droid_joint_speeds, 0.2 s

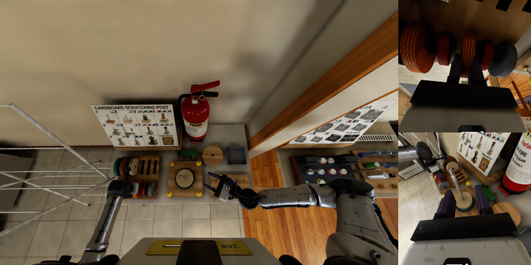R joints 33 51 -105 133 -56 -31 86, 233 -43 282, 42 86 -28, 90 -44 0, 42. L joints -31 23 4 107 22 -79 4, 188 378 57, -5 1 -100, 2 -100 -1, 18. Torso joints 538. Base. Head 0 69. Camera 216 0 913, 36 0 -93, 0 -100 0

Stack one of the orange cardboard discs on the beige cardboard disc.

[0.00, 0.00, 0.00, 0.00, 0.00, 0.00, 0.00, 0.55, 0.00, 0.00, 0.00, 0.00, 0.02, 0.01, -0.01, 0.88, 0.000, 0.000, 0.000, 0.00, 0.00, 0.00]
